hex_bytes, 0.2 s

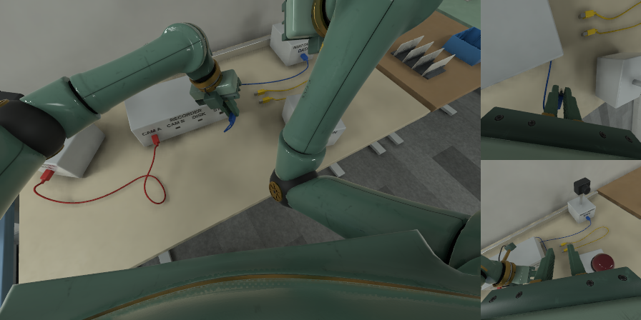R 109 206 380, -10 62 78, 99 0 13, 26. L -22 418 376, 38 92 8, 92 -37 -14, 11. Base. Camera 511, 0 88 47, 100 0 0

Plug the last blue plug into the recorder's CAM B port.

800800800800800800C3B83285082D800800800FFF7DD853805
